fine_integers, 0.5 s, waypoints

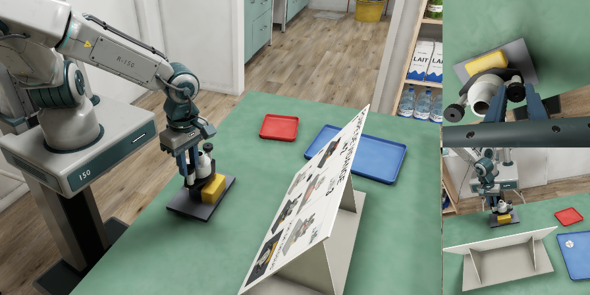R 431 54 134, 0 0 -100, -13 -99 0, 25. Camera 891 -442 674, -48 66 -59, 83 56 -4
43081,5436,13415,31345,-2093,-68,2516

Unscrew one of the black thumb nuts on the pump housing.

43135,5351,13639,28952,-12255,-15,4016
